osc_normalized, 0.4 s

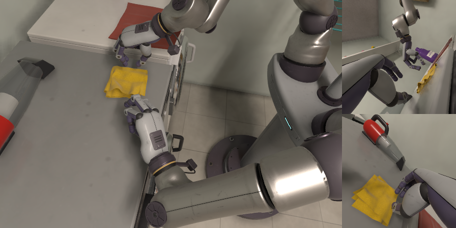R 656 -88 64, 16 -13 -98, 98 -12 18, 23, tips 17 33 136, 24 72 137, 5 72 137, -11 30 87. L 654 111 66, 57 -70 -44, 4 56 -83, 40, tips 17 -23 137, 25 -80 138, 6 -80 138, -11 -31 88. Camera 607 453 574, -9 -55 -83, -100 8 5

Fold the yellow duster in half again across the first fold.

[-0.061, -0.074, -0.030, -0.191, -0.394, 0.092, 1.00, 0.008, 0.054, -0.018, -0.003, -0.028, -0.009, 0.000, -0.035, -0.011, 0.000, -0.002, -0.006, 0.000, 0.000, 0.000, 0.000, 0.000, 0.000, 0.23, 0.000, 0.000, 0.000, 0.000, 0.000, 0.000, 0.000, 0.000, 0.000, 0.000, 0.000, 0.000]
